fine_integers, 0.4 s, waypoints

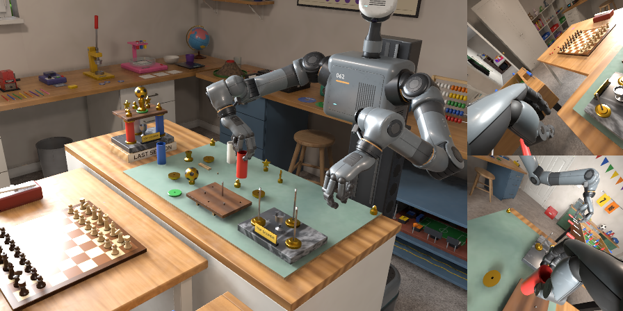R 571 -130 207, 0 2 -100, 0 100 2, 30, tips 17 24 123, 26 71 124, 6 70 124, -14 42 56. L 655 311 251, -1 -1 -100, -97 26 0, 20, tips 17 -29 123, 25 -65 125, 6 -65 124, -13 -40 67. Base. Camera 1521 832 799, -63 -66 -40, -73 68 2
57089,-12988,20721,-54,-31389,-281,3025,1717,2360,12335,2568,7062,12446,560,7008,12380,-1353,4249,5617,65545,31080,25107,19106,-24842,11,1971,1681,-2873,12329,2514,-6502,12483,560,-6486,12419,-1310,-4015,6653,0,0,0

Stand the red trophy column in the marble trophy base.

60999,-4373,24710,-2102,-31405,-399,1548,1946,4222,11843,2467,6040,12227,560,6276,12152,-1340,4253,5608,65544,31076,25108,19097,-24837,23,1973,1691,-2801,12358,2539,-6504,12482,560,-6413,12438,-1330,-4049,6694,2,0,-3
